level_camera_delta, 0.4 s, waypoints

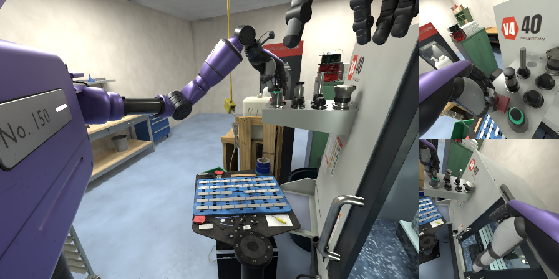R 240 -39 405, 0 100 0, 93 0 36, 168, tips 26 -18 216, 37 182 218, 7 183 219, -22 184 213, -49 181 180. L 351 163 1028, 18 97 -18, -73 1 -68, 38, tips 26 -46 217, 41 -111 220, 10 -110 219, -18 -72 99, -38 -72 90. Camera 911, -3 37 93, 100 7 0

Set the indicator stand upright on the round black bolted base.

R499500499500500500500 L471456522500504500485t503477494i498513497m500510496r500497499l501500499
